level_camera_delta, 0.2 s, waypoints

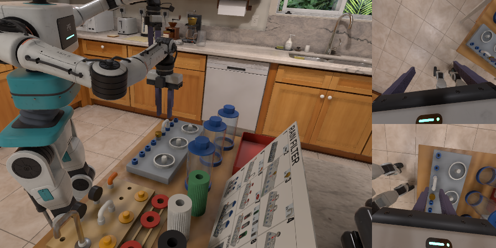R -64 411 853, 0 100 1, 93 0 -37, 35. L -145 241 1205, 0 100 0, 35 0 -94, 128. Base. Camera 536, 3 47 88, 100 -5 0

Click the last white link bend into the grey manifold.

R485474464499499501500 L500500500 B500500500
